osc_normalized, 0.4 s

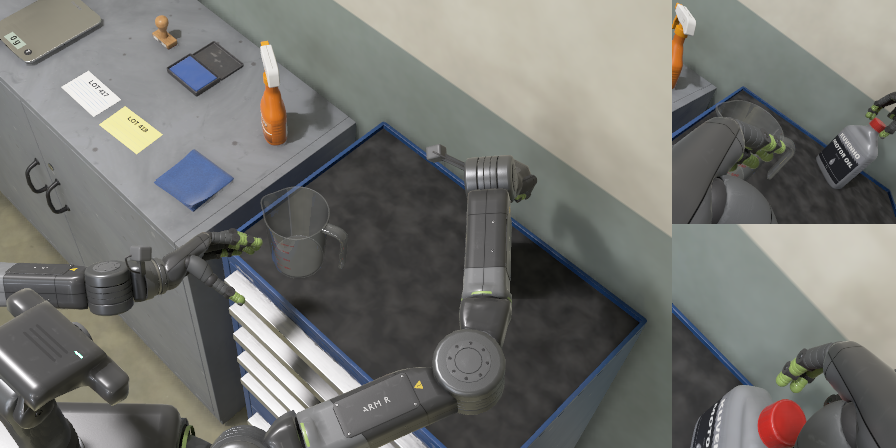R 523 -618 218, 2 -1 -100, 85 -52 2, 70, tips 13 5 124, 24 88 126, 7 92 126, -10 41 62, -22 40 56. L 380 -199 212, -16 -93 -34, -99 17 0, 96, tips 15 9 124, 21 -102 125, 4 -103 125, -13 -103 121, -28 -102 103. Camera -429 -344 1480, 58 0 -81, 1 -100 1

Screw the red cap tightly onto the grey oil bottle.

[0.000, 0.000, 0.000, 0.000, 0.000, 0.000, -0.87, 0.004, -0.029, -0.001, -0.001, 0.027, 0.000, -0.003, 0.007, 0.001, 0.000, -0.001, 0.021, 0.000, 0.002, 0.019, 0.000, 0.000, 0.000, 0.000, 0.000, 0.000, -1.00, 0.000, 0.000, 0.000, 0.000, 0.000, 0.000, 0.000, 0.000, 0.000, 0.000, 0.000, 0.000, 0.000, 0.000, 0.000]
